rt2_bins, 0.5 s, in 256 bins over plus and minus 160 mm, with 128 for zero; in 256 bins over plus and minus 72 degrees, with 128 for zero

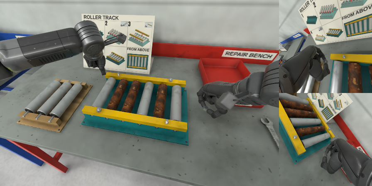R 465 -134 101, 0 0 -100, 87 49 0, 5, tips 18 33 106, 18 59 108, 7 45 63, -10 42 56, -22 42 51. L 601 288 108, 0 0 -100, -82 -57 0, 4, tips 17 -34 106, 18 -60 108, 6 -45 62, -10 -42 56, -22 -41 51. Base. Camera 164 18 455, 68 16 -71, 20 -98 -3

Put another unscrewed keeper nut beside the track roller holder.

0 132 102 96 128 128 128 255 128 128 128 128 128 128 128 128 128 128 128 128 128 128 128 108 154 125 129 128 95 255 128 128 128 128 128 128 128 128 128 128 128 128 128 128 128 128 128 128
